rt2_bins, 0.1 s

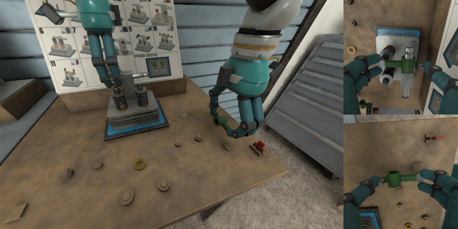R 348 -207 60, 0 -1 -100, -100 -1 0, 64, tips 0 -44 145, 12 39 140, -12 36 138. L 505 29 140, -3 2 -100, 100 0 -3, 69, tips 0 46 145, 12 -41 143, -12 -40 142. Base. Head -17 40. Camera 189 -25 252, 73 -23 -64, -29 -96 0

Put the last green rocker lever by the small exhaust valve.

0 140 133 138 126 130 128 156 128 128 128 128 128 128 128 128 128 128 128 128 128 128 128 107 128 129 128 128 126 130 128 127 130 128 128 128 128 128
